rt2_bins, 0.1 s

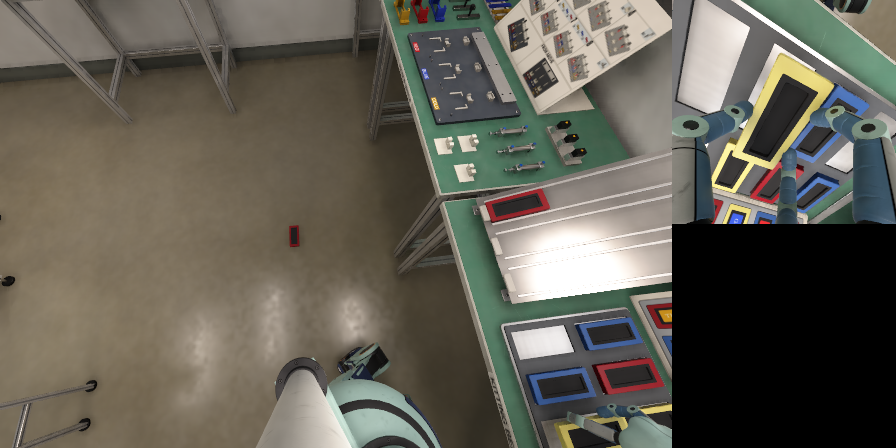R 334 -140 888, 0 0 -100, 39 92 0, 62, tips 0 -43 147, 29 22 145, -29 24 146. Base. Head 60 69. Camera 0 258 1504, 18 32 -93, 86 -50 0

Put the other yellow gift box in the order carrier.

0 127 126 124 128 128 128 171 128 128 128 128 128 128 128 128 128 128 128 128 128 128
